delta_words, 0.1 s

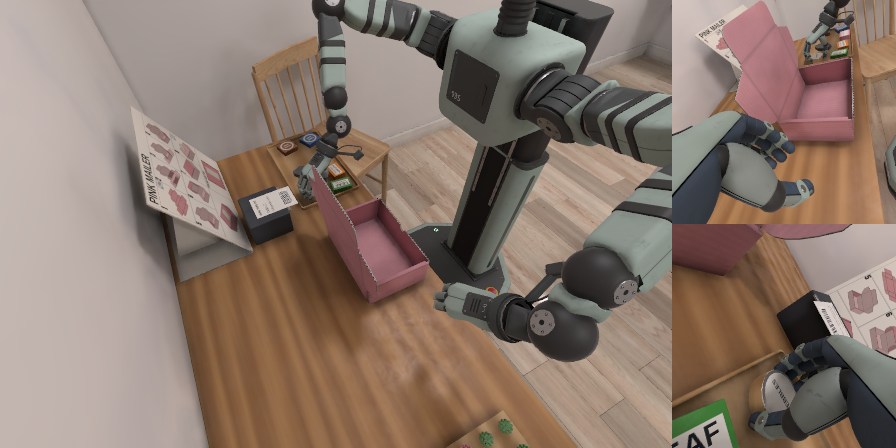R -104 705 726, -12 99 -6, -68 -12 -72, 44, tips 12 9 104, 18 64 105, 3 67 106, -11 63 102. L 188 556 284, 18 91 38, 91 0 -42, 31, tips 13 -18 104, 18 -60 105, 3 -61 105, -10 -62 102. Base. Camera 1528, -5 76 65, 100 6 0

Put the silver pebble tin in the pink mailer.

R right 12 up 40 near 4 tipnear 1 ccw 2 close 15t501519498i499492499m500493499r500498499 L right 0 tipaway 0 open 1t500500500i500500500m500500500r500500500 B500500500
